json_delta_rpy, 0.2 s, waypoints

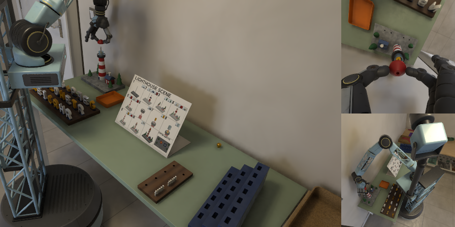R 366 593 301, -4 2 -100, -76 65 4, 37, tips 0 -33 158, 30 94 176, 0 28 161, -30 98 175. Base. Camera 331 -1312 951, 24 81 -54, 97 -24 8

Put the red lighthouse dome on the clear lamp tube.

{"arm": {"position": {"x": -0.5, "y": 6.0, "z": -13.4}, "rotation": {"roll": 0.5, "pitch": -0.3, "yaw": 0.0}, "grip": 0.15, "thumb": {"thumb_x": 0.0, "thumb_y": 4.9, "thumb_z": -2.0}, "index": {"index_x": 0.0, "index_y": 0.1, "index_z": -0.1}, "middle": {"middle_x": 0.0, "middle_y": -6.2, "middle_z": -2.6}, "ring": {"ring_x": 0.0, "ring_y": 0.4, "ring_z": -0.2}}}
